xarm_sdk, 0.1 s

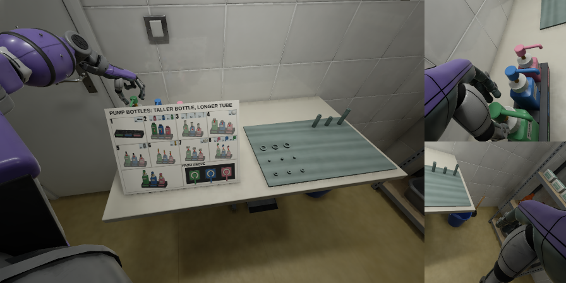R 439 -400 408, 0 0 -100, 100 0 0, 96, tips 15 -12 123, 21 106 124, 4 106 125, -13 107 122. L 408 643 209, -1 -4 -100, -99 16 0, 43, tips 15 -18 124, 24 -76 126, 6 -76 125, -10 -40 66. Base. Head 37 46. Camera 132 49 559, 56 42 -72, 60 -80 0
right.set_servo_cartesian([438.6, -399.6, 408.3, 180.0, 0.0, 90.0])
right.set_gripper_position(850)
right.move_thumb(15.0, -12.0, 123.1)
right.move_index(21.1, 105.7, 124.2)
right.move_middle(4.0, 106.2, 125.3)
right.move_ring(-12.5, 106.7, 121.6)
left.set_servo_cartesian([408.1, 643.4, 208.9, 179.8, -2.2, -99.2])
left.set_gripper_position(383)
left.move_thumb(14.8, -17.6, 124.2)
left.move_index(23.5, -75.9, 125.7)
left.move_middle(6.2, -75.9, 125.0)
left.move_ring(-10.3, -40.1, 66.1)
base.move(0.0, 0.0, 0.0)
head.move(37.1, 45.6)

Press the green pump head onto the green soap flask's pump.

left.set_servo_cartesian([407.5, 644.2, 217.9, 179.8, -2.2, -99.2])
left.set_gripper_position(382)
left.move_thumb(14.8, -17.8, 124.2)
left.move_index(23.6, -76.0, 125.6)
left.move_middle(6.2, -75.2, 125.0)
left.move_ring(-10.3, -40.1, 66.2)
